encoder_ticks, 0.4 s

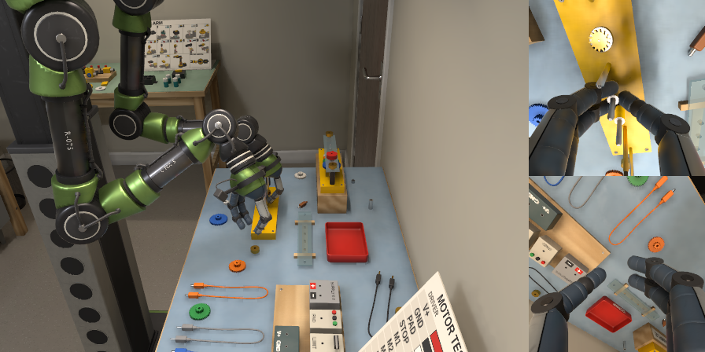R joints -24 -15 134 -36 -97 -128, 373 -163 217, 0 -1 -100, -77 64 -1, 24, tips 0 -21 146, 12 20 146, -12 20 146. L joints -2 -21 112 13 -55 161, 377 187 55, -5 -1 -100, 95 -31 -5, 0, tips 0 9 145, 12 -7 146, -12 -8 147. Torso joints 696. Base. Camera 499 -1005 851, -9 85 -51, 100 7 -5
1777,1882,3570,1639,944,591,24,0,-21,146,12,20,146,-12,20,146,2022,1806,3323,2193,1417,3879,0,0,9,145,12,-7,146,-12,-8,147,696,0,0,2048

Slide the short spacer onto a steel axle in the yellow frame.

1777,1882,3570,1639,944,591,24,0,-21,145,12,21,146,-12,20,146,2022,1806,3306,2196,1434,3873,0,0,5,144,12,-5,146,-12,-2,145,696,0,0,2048
